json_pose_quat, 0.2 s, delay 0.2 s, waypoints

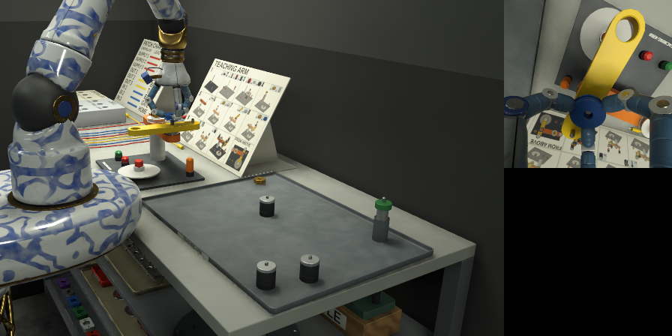R 416 314 161, -2 0 -100, 10 99 0, 36, tips 0 -26 132, 22 13 132, -22 13 132. Base. Camera -82 -987 499, 47 82 -32, 87 -49 3
{"arm": {"position": [0.416, 0.314, 0.161], "rotation": [0.012, -0.052, -0.999, 0.000], "gripper": 0.036, "thumb": [0.000, -0.026, 0.132], "index": [0.022, 0.013, 0.132], "middle": [-0.022, 0.013, 0.132]}, "base": [0.000, 0.000, 0.000]}

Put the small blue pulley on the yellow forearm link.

{"arm": {"position": [0.416, 0.314, 0.151], "rotation": [0.012, -0.052, -0.999, -0.001], "gripper": 0.022, "thumb": [0.000, -0.019, 0.128], "index": [0.011, 0.007, 0.126], "middle": [-0.011, 0.007, 0.126]}}
